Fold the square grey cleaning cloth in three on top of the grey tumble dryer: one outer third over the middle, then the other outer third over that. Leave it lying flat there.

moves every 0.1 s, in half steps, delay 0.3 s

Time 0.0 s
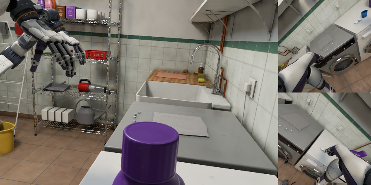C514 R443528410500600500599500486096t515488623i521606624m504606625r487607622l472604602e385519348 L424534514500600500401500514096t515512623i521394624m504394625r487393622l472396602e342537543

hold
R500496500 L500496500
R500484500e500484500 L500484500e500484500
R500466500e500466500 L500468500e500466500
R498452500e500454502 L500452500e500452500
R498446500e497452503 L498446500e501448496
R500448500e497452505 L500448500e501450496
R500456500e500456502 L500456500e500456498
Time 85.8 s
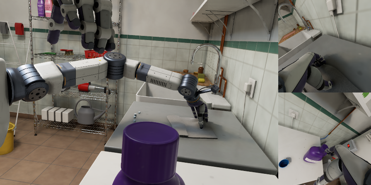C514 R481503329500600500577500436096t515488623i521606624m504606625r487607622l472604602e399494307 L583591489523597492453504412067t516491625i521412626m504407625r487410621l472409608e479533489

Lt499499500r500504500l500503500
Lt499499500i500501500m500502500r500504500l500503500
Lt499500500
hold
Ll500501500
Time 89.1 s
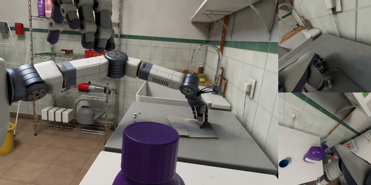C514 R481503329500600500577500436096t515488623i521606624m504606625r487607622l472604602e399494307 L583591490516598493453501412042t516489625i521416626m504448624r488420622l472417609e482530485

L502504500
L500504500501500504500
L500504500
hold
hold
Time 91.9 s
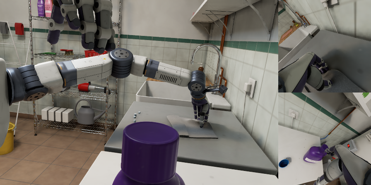C514 R481503329500600500577500436096t515488623i521606624m504606625r487607622l472604602e399494307 L583591490505599489453493412028t515489625i521445626m504448624r488420622l472417609e486528478

hold
hold
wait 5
L502502499498496500500
L504502499498490500500
L506502499498488500500
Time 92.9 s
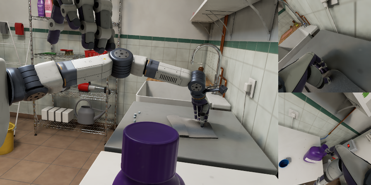C514 R481503329500600500577500436096t515488623i521606624m504606625r487607622l472604602e399494307 L583591490505599489453493412017t516479625i520448624m504448624r488420622l472417609e486528478

L506502501500488500500
hold
hold
hold
Lt501491500
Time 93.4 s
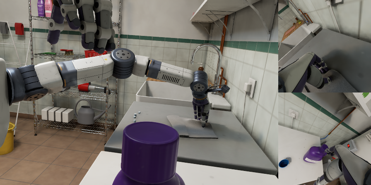C514 R481503329500600500577500436096t515488623i521606624m504606625r487607622l472604602e399494307 L584591490506599489460493409017t516479625i520448624m504448624r488420622l472417609e488528475

Lt501489500
Lt501489500
Lt501488499
Lt502487498
Lt502486497
hold
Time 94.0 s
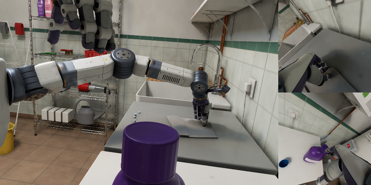C514 R481503329500600500577500436096t515488623i521606624m504606625r487607622l472604602e399494307 L584591490506599489460493409007t517469625i521448624m504447624r488420622l472417609e488528475

hold
hold
Lm501496500r500491500
hold
Lm501496500r500491500
L502502500m500495500r500491500
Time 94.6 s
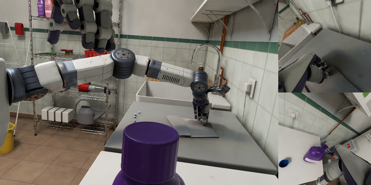C514 R481503329500600500577500436096t515488623i521606624m504606625r487607622l472604602e399494307 L584591490506599489460493409004t517464625i521445625m504444624r488419622l472417609e488528475

Lm500495500r500491499
Lm500495501r500492499
Lm500494501r500494500
Lm500494501
L500502500m500494500r500497500
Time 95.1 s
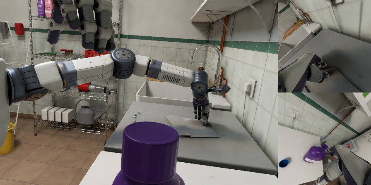C514 R481503329500600500577500436096t515488623i521606624m504606625r487607622l472604602e399494307 L584591490506599489460493409007t518462625i521444626m505436625r488405621l472417609e489528475

Lm500494500r500497500
Lm500494500
Lm500493500r500497500
Lm500493500
L500502500498502500500m500493500r500498500
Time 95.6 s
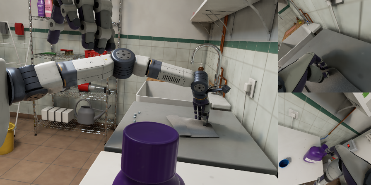C514 R481503329500600500577500436096t515488623i521606624m504606625r487607622l472604602e399494307 L584591490506599489460493409012t518462625i521444626m504426626r488401621l472417609e489528475

L500498500500508500500m500493500r499498500
L500494502500514500500m500493500
L500490502500518500500m500493500r500498500
L500488500500522498500
L500488500502524499500r500498500
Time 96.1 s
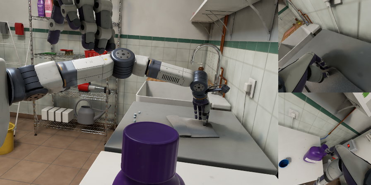C514 R481503329500600500577500436096t515488623i521606624m504606625r487607622l472604602e399494307 L584590490506599489456493411018t518461624i521443626m504414626r487398621l472417609e487528476

L498488500502526499500
L498488500502528499500r500498500
L498488500500530498500r500498500
L498488500500530498500
L496486499502530499500
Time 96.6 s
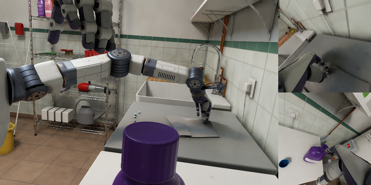C514 R481503329500600500577500436096t515488623i521606624m504606625r487607622l472604602e399494307 L584587490504599490437495422020t518461624i521443626m504410626r488395621l472417609e483529483

L496486499502532499500
L494488499502532499500
L494490499502532499500
L494492499502530499500
L496492499502530499500
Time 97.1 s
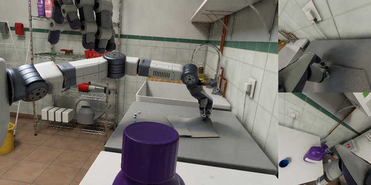C514 R481503329500600500577500436096t515488623i521606624m504606625r487607622l472604602e399494307 L583584490503600491418497443020t519461624i521443626m504410626r488393621l472417609e478533490

L496492499500528498500
L494492499500526498500
L494494499502524499500
L494496499502522500500
L496496499502520500500
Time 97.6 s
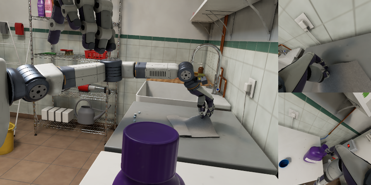C514 R481503329500600500577500436096t515488623i521606624m504606625r487607622l472604602e399494307 L582582489502600492406499466020t520461624i521443626m504410626r488393621l472417609e475540494

L498498500500518500500
L500496500500514498500
L500498500
hold
hold
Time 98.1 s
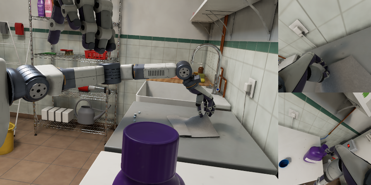C514 R481503329500600500577500436096t515488623i521606624m504606625r487607622l472604602e399494307 L581581489501600493402500482020t520460624i521442626m504410626r488393621l472417609e474542495

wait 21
L496498499502500499500
L492494500505502497500
L490492500505502495500
L490488500508502494500
L488488499508502492500
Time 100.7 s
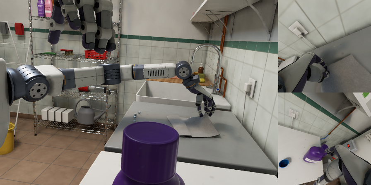C514 R481503329500600500577500436096t515488623i521606624m504606625r487607622l472604602e399494307 L580580489502600494401501483019t519460624i521442626m504410626r488393621l472417609e473545496

L486488499510502492500
L486490499510502492500
L484488500511502490500
L482490500511502490500
L482492500511502490500
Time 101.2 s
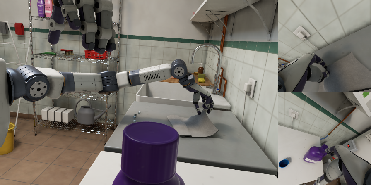C514 R481503329500600500577500436096t515488623i521606624m504606625r487607622l472604602e399494307 L577577489508600501402509485019t519460624i521442626m504410626r488393621l472417609e471556498

L482494498511502490500
L480496499511502490500
L480496497511502490500
L480496497511500490500
L480498497511500490500
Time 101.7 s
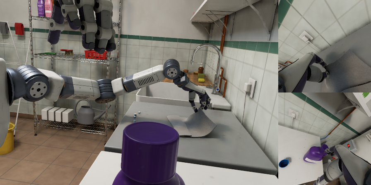C514 R481503329500600500577500436096t515488623i521606624m504606625r487607622l472604602e399494307 L573575489518598510403519488019t519460624i521442626m504410626r488393621l472417609e466567498

L480498499511500490500
L480498499511502488500
L478498499511502488500
L478500499511500490500
L480500499509500490500
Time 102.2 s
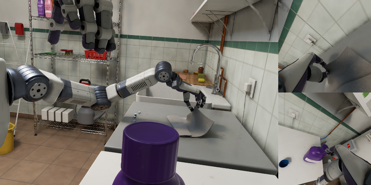C514 R481503329500600500577500436096t515488623i521606624m504606625r487607622l472604602e399494307 L568574489527594520405529491019t519459624i521442626m504410626r488393621l472417609e461575499

L480502499509500490500
L478502499509500490500
L476504498509498490500
L475506500507498489500
L475510500507500489500e467526502
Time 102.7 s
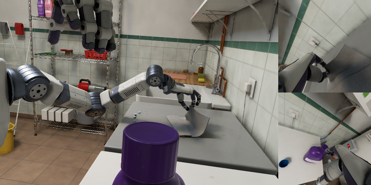C514 R481503329500600500577500436096t515488623i521606624m504606625r487607622l472604602e399494307 L563574489536589527408539494019t519459624i521442626m504410626r488393621l472417609e455583499

L477512501507500489500
L477514501507498489500
L478512499505498489500
L480510499504500491500
L484508500504500491500
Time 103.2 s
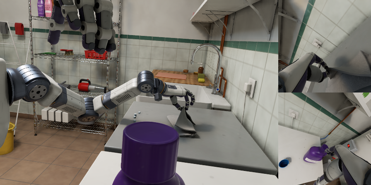C514 R481503329500600500577500436096t515488623i521606624m504606625r487607622l472604602e399494307 L557575490545583533413548496019t518459624i521441626m504410626r488393621l472417609e447590499

L489508502501500494500
L494506501501500496500
hold
hold
hold
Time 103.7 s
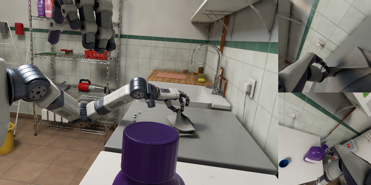C514 R481503329500600500577500436096t515488623i521606624m504606625r487607622l472604602e399494307 L553578490551578536417555497018t518459624i521441626m504410626r488393621l472417609e441595497

hold
hold
L502500500504496501500
L504500501508492502500
L506498501512488503500
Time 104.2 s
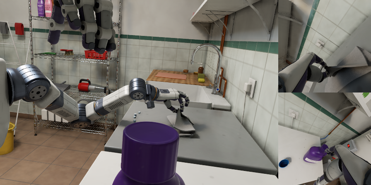C514 R481503329500600500577500436096t515488623i521606624m504606625r487607622l472604602e399494307 L553578490551578536417555497018t518459624i521441626m504410626r488393621l472417609e441595497

L508496502513486505500
L508496502515484506500
L508498502517482506500
L510498502519480507500
L512496503519480507500
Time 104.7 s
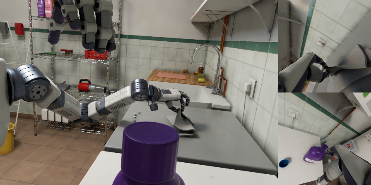C514 R481503329500600500577500436096t515488623i521606624m504606625r487607622l472604602e399494307 L554577491545576547416553494018t518459624i521441626m504410626r488393621l472417609e446592497

L512498503519482507500
L510498502519484508500e532462505
L507498504519484508500
L507496504515484506500
L508498502513488505500
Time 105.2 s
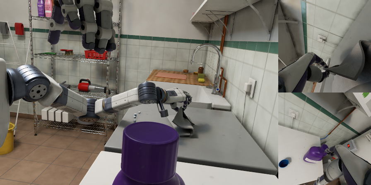C514 R481503329500600500577500436096t515488623i521606624m504606625r487607622l472604602e399494307 L556577492532569565414550489019t518459624i521441626m504410626r488393621l472417609e454585498

L506498501511490505500
hold
hold
L500500500
hold
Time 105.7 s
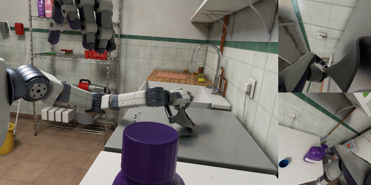C514 R481503329500600500577500436096t515488623i521606624m504606625r487607622l472604602e399494307 L557576493520561577413547485019t518459624i521441626m504410626r488393621l472417609e460579498

hold
hold
hold
hold
hold
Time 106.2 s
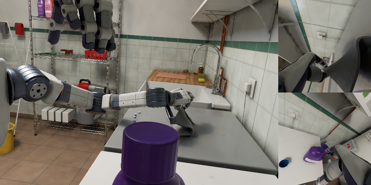C514 R481503329500600500577500436096t515488623i521606624m504606625r487607622l472604602e399494307 L557576493520561577413547485019t518459624i521441626m504410626r488393621l472417609e460579498

hold
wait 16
L496502499497504497500
L490504500493506494500
L486506499490508491500
L486506499488510489500
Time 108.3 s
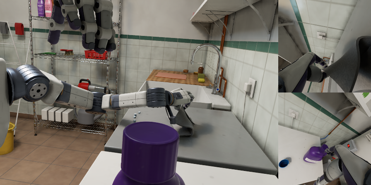C514 R481503329500600500577500436096t515488623i521606624m504606625r487607622l472604602e399494307 L557576493521562576413548485019t518459624i521441626m504410626r488393621l472417609e459579498

L484508498486512489500
L482510498486514489500
L480512497484516488500
L480512497484516488500
L480512497484516488500e451530501
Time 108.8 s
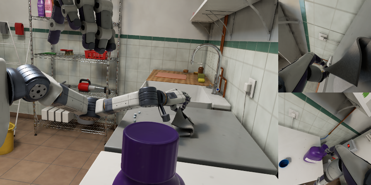C514 R481503329500600500577500436096t515488623i521606624m504606625r487607622l472604602e399494307 L554578492534567566417554488018t518459624i521441626m504410626r488393621l472417609e451588498

L482512498484516488500
L484514498486516491500
L485516501486518491500
L485514501486516491500
L487514501487516493500
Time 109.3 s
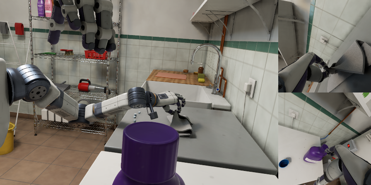C514 R481503329500600500577500436096t515488623i521606624m504606625r487607622l472604602e399494307 L549581491549571551421561492018t518459624i521441626m504410626r488393621l472417609e438596497

L490512500489514493500
L492514500489514493500
L494512501489512495500
L494512499491512496500
L494510499493510496500
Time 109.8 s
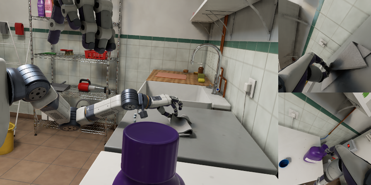C514 R481503329500600500577500436096t515488623i521606624m504606625r487607622l472604602e399494307 L547585490560572535424565496018t519458624i521441626m504410626r488393621l472417609e428600497

L496510501495508497500
hold
hold
hold
hold
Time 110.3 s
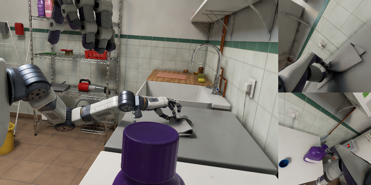C514 R481503329500600500577500436096t515488623i521606624m504606625r487607622l472604602e399494307 L546587490564572526426567498018t519459624i521441626m504410626r488393621l472417609e423601497

L502496499497498503500
L507492497494498507500
L511488496491496510500
L511488496491496510500
L511490496491496510500
L513494497492496508500
L514498495492496506500e523484507
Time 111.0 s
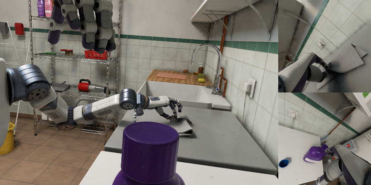C514 R481503329500600500577500436096t515488623i521606624m504606625r487607622l472604602e399494307 L547585489560576524423563493018t519459624i521441626m504410626r488393621l472417609e428598499

L512502494494498507500
L509506496497498505500
L509508498497498503500
L507508497
L507508497498500500500
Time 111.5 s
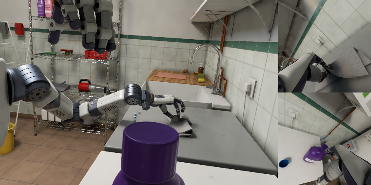C514 R481503329500600500577500436096t515488623i521606624m504606625r487607622l472604602e399494307 L550585488554582521419557487019t519459624i521441626m504410626r488393621l472417609e433594500

hold
hold
hold
hold
hold
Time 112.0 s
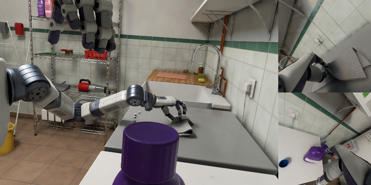C514 R481503329500600500577500436096t515488623i521606624m504606625r487607622l472604602e399494307 L551587488553582520419556486019t519459624i521441626m504410626r488393621l472417609e434595500

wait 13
Li500496500
Li499496500
Li499496500
Li499496500
Li500496500
Li500496500
Li500495500
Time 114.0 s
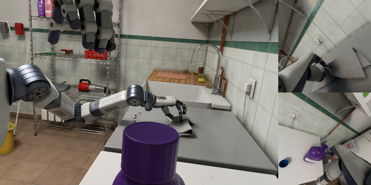C514 R481503329500600500577500436096t515488623i521606624m504606625r487607622l472604602e399494307 L552587488553582520419556486018t519455623i520435627m504410626r488393621l472417609e434595500

Li500495500
Li500494500
Li501494500
Li501494500
Li500494500
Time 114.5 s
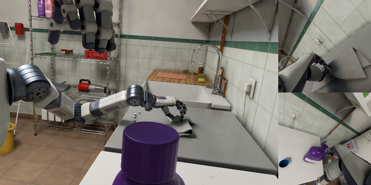C514 R481503329500600500577500436096t515488623i521606624m504606625r487607622l472604602e399494307 L552587488553582520419556486021t519454622i520427627m504410626r488393621l472417609e434595500

Li500493500
Li500494500m500499500
L498500501i500494500
L493502504t500499500i500495499
L490500508500502502500i500496499
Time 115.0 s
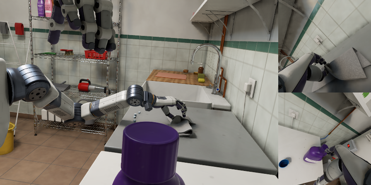C514 R481503329500600500577500436096t515488623i521606624m504606625r487607622l472604602e399494307 L552587488553582520419556486026t519454622i521417627m504410626r488393621l472417609e434595500

L488498509i500496499
L488496509500504500500
L487498511498504500500
L487498513498506501500
L489496514498508501500
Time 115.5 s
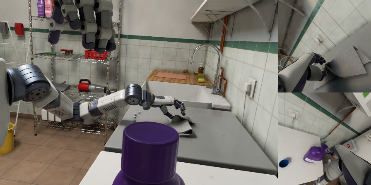C514 R481503329500600500577500436096t515488623i521606624m504606625r487607622l472604602e399494307 L549586489553583519418556487029t519453622i521410626m504409626r488393621l472417609e431595500

L492496515500508502500
L496494516499510504500
L500486516499512506500
L502480517496514509500
L502476517497516514500
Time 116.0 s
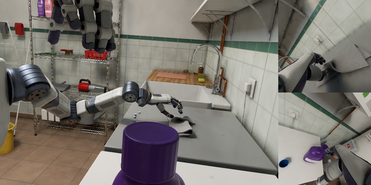C514 R481503329500600500577500436096t515488623i521606624m504606625r487607622l472604602e399494307 L547585493553584514416554492029t519453622i521409625m504409626r488393621l472417609e428592503

L502472517496518516500
L503470515496518516500
L504470511498518518500
L511474507498518518500e542472504
L518476502500520518500
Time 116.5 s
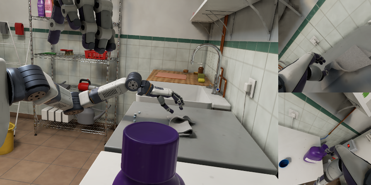C514 R481503329500600500577500436096t515488623i521606624m504606625r487607622l472604602e399494307 L547579497544590504410544503029t519453622i521409625m504409626r488393621l472417609e430582509

L527476498500520518500
L531476497499518520500
L533478498499516520500
L533480498502516519500
L531482497502514517500
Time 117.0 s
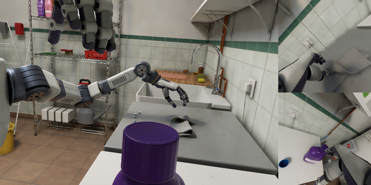C514 R481503329500600500577500436096t515488623i521606624m504606625r487607622l472604602e399494307 L551573497528596497406528518029t519453622i521409625m504409626r488393621l472417609e443572509

L530484497503512515500
L521488497502510511500
L511494498
hold
L500500500
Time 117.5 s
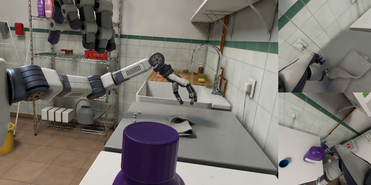C514 R481503329500600500577500436096t515488623i521606624m504606625r487607622l472604602e399494307 L558569496514599496406514530029t519453622i521409625m504409626r488393621l472417609e456560507

hold
hold
L501502496501506502500
L499502494503510505500
L498502491505514505500
L498504489507518506500
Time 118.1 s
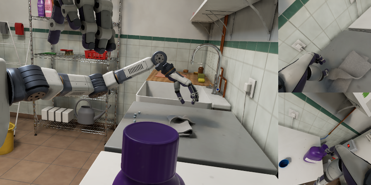C514 R481503329500600500577500436096t515488623i521606624m504606625r487607622l472604602e399494307 L559569496513599496406514532029t519453622i521409625m504409626r488393621l472417609e457560506

L501504488508522508500
L501506488508522508500
L501506486511524507500
L500506484511526507500
L500504482512528509500
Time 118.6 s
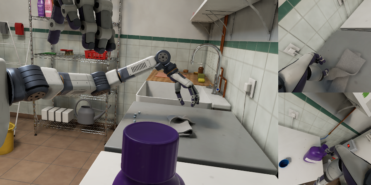C514 R481503329500600500577500436096t515488623i521606624m504606625r487607622l472604602e399494307 L558570493507600500412506548029t519453622i521409625m504409626r488393621l472417609e461556505

L498506481512528509500
L498506481513528507500
L498508483513530505500
L498506483513530505500
L498506481513528505500
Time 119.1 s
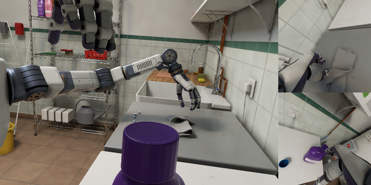C514 R481503329500600500577500436096t515488623i521606624m504606625r487607622l472604602e399494307 L558572489501599510426494567029t519453622i521409625m504409626r488393621l472417609e466551502

L496506481514528503500
L496506483514528503500
L495504485512526503500
L498504483510524502500
L497504485510522500500
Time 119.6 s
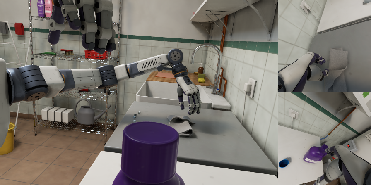C514 R481503329500600500577500436096t515488623i521606624m504606625r487607622l472604602e399494307 L557573485502598522446482583029t519453622i521409625m504409626r488393621l472417609e470547499

L497504487510520500500
L496504489508518500500
L498504491506516499500
hold
L500502498502504500500
